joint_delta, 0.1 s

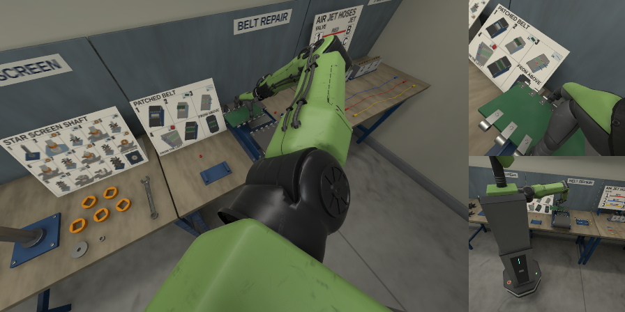R joints -52 99 68 18 113, 416 -634 163, 5 8 -100, 97 -23 3, 96, tips 24 -18 120, 21 99 124, 4 122 115, -13 93 122. Torso joints 765. Base. Head -56 56. Camera 90 -60 728, 31 -46 -83, -83 -56 0

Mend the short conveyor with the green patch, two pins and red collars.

R497480458535487500t494513503i500489501m500499500r501485500 B500500500
